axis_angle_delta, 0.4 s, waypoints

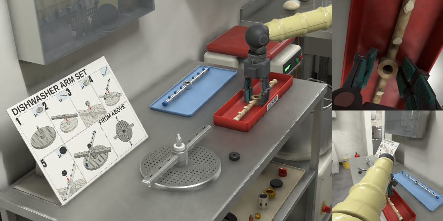R 623 -300 27, 0 0 -100, -100 0 0, 50. Camera -93 1357 906, 49 -74 -46, -85 -53 -6

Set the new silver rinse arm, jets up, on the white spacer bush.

position: 0.1 0.0 4.3
